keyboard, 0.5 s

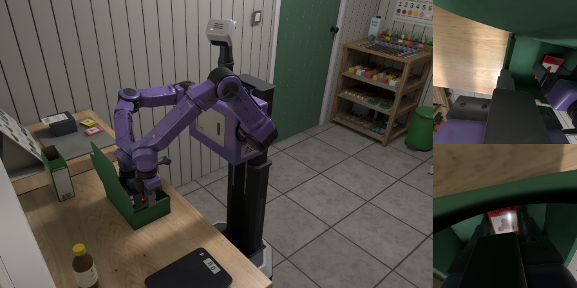R -314 888 1041, 0 100 1, -62 -1 79, 68. L -224 816 941, 0 100 0, -63 0 78, 0. Base. Camera 904, 0 52 85, 100 -1 0

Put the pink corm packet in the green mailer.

R> a1 r103 w18
